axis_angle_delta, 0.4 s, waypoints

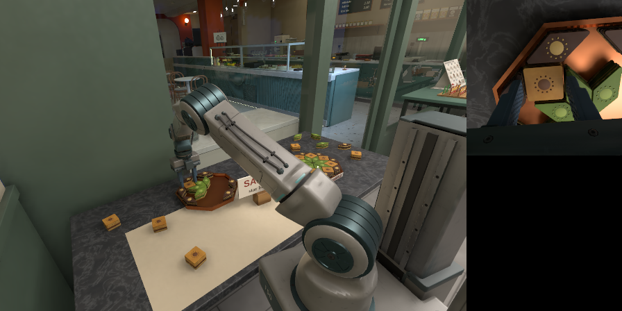R 271 -604 906, 1 0 -100, -96 -27 0, 49. Base. Camera 330 231 1415, -27 -86 -44, -94 33 -6

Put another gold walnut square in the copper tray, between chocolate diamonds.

position: 1.6 0.6 3.0; rotation: 0.07 0.00 1.00 0.5
base: 0.0 0.0 0.0
